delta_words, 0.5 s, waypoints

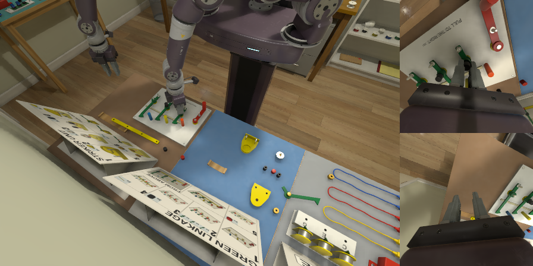R -417 587 709, 1 100 0, 100 -1 -1, 30. L -111 672 550, 0 100 0, 32 0 -95, 15. Base. Camera 727, -2 85 53, 100 3 0

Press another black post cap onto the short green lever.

R right 0 tipaway 0 L left 1 up 8 tipaway 0 close 15
